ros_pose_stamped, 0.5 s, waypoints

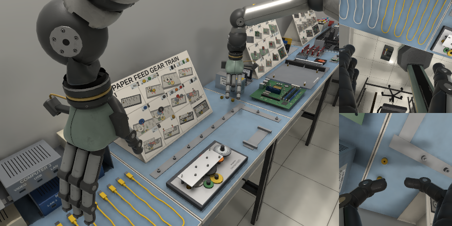R 504 -475 882, -1 3 -100, -31 95 3, 26, tips 0 -23 129, 23 101 130, 0 21 130, -23 102 129. L 474 339 1120, 0 0 -100, 0 -100 0, 126, tips 0 76 145, 23 -74 147, 0 -74 147, -23 -74 147. Base. Camera 233 533 1426, 44 -71 -55, -87 -49 -5
right_pose: {position: {x: 0.5040, y: -0.4750, z: 0.8822}, orientation: {x: 0.158, y: -0.987, z: -0.013, w: 0.003}}
right_gripper: {position: 0.0262}
right_thumb: {thumb_x: 0.0000, thumb_y: -0.0227, thumb_z: 0.1293}
right_index: {index_x: 0.0230, index_y: 0.1012, index_z: 0.1305}
right_middle: {middle_x: 0.0000, middle_y: 0.0211, middle_z: 0.1304}
right_ring: {ring_x: -0.0230, ring_y: 0.1023, ring_z: 0.1293}
left_pose: {position: {x: 0.4740, y: 0.3393, z: 1.1203}, orientation: {x: 1.000, y: 0.000, z: -0.001, w: 0.000}}
left_gripper: {position: 0.1261}
left_thumb: {thumb_x: 0.0000, thumb_y: 0.0757, thumb_z: 0.1449}
left_index: {index_x: 0.0230, index_y: -0.0741, index_z: 0.1465}
left_middle: {middle_x: 0.0000, middle_y: -0.0741, middle_z: 0.1465}
left_ring: {ring_x: -0.0230, ring_y: -0.0741, ring_z: 0.1465}
base: {forward: 0.0000, left: 0.0000, turn_left: 0.000}

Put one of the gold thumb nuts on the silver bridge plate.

right_pose: {position: {x: 0.5554, y: -0.5058, z: 0.8501}, orientation: {x: 0.159, y: -0.987, z: -0.010, w: 0.002}}
right_gripper: {position: 0.0263}
right_thumb: {thumb_x: 0.0000, thumb_y: -0.0226, thumb_z: 0.1294}
right_index: {index_x: 0.0230, index_y: 0.1024, index_z: 0.1289}
right_middle: {middle_x: 0.0000, middle_y: 0.0214, middle_z: 0.1306}
right_ring: {ring_x: -0.0230, ring_y: 0.1022, ring_z: 0.1296}
left_pose: {position: {x: 0.4744, y: 0.3397, z: 1.1200}, orientation: {x: 1.000, y: 0.000, z: -0.001, w: 0.000}}
